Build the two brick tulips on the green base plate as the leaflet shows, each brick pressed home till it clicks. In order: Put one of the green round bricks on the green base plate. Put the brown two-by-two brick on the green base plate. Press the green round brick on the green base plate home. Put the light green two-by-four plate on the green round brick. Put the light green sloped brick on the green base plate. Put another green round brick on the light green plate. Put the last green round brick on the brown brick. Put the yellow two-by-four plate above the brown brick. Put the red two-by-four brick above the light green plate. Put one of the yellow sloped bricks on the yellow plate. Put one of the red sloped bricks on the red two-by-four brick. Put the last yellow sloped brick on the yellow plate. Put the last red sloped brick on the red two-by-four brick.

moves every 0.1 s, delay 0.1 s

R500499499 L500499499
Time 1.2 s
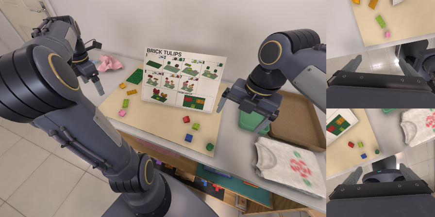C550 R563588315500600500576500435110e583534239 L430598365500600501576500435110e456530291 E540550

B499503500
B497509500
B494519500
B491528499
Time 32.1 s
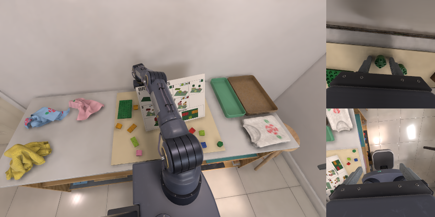C555 R603586255500600500513500401110e566533185 L465703432499600500599501512051e495609367 E582555

L500499499500500500460
L500499499500500500460
L500499499500500500460
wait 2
L500499499501500500463
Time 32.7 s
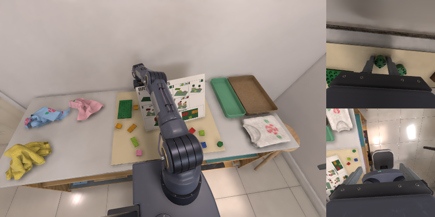C555 R603586255500600500513500401110e567533185 L466703432499600500599501512031e495609367 E582555

hold
hold
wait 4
L499495499
L498489498
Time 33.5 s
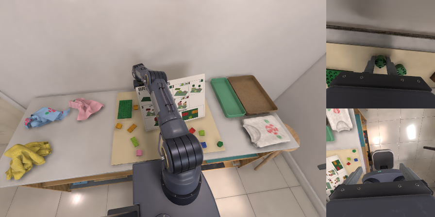C555 R603586255500600500513500401110e567533185 L466703432499600501599501512031e495608367 E582555

L497482496
L495478494500501500500
L490480490499506500500
L485487486499512500500
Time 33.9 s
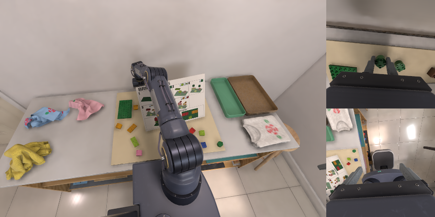C555 R603586255500600500513500401110e566533185 L464695431499600501599501511031e495600367 E582555

L482494482500516500500
L481496480500518500500
L482498479500518500500
L483499480500518500500
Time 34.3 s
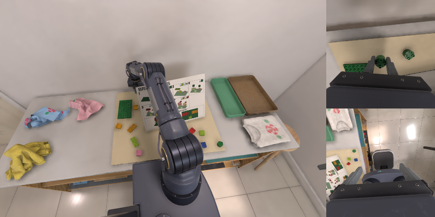C555 R603586255500600500513500401110e567533185 L457693424499600501599501487031e491593364 E582555

L481499481500518500500
L480499481500518500500
L479498480500518500500
L481498480500518500500
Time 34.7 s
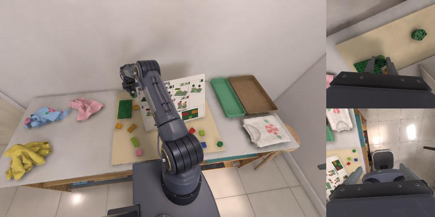C555 R603586255500600500513500401110e567533185 L449693416500600501592501461031e486590361 E582555

L480499480500519500500
L481500482500518500500
L486506487500513500500
L492512491500507500500
